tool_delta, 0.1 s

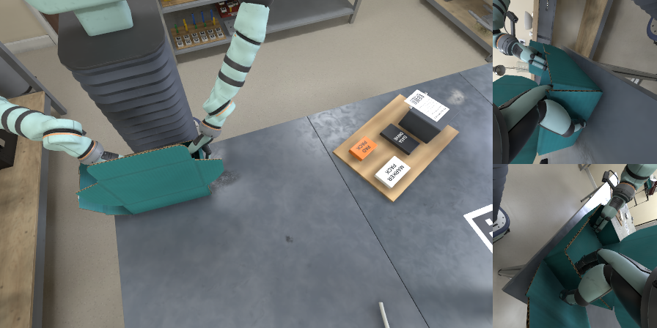R -377 679 321, -15 95 -28, 97 19 13, 32, tips 12 17 104, 17 62 105, 4 62 105. L -147 706 374, 19 86 -47, 94 -1 35, 4, tips 13 -29 104, 17 -45 105, 4 -47 102. Base. Camera 1483, -1 88 47, 100 2 0

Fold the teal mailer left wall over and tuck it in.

R500500500500500500494t500504500i500497500m500495500 L502501503501498500496t503475488i499520490m500503499 B500500500
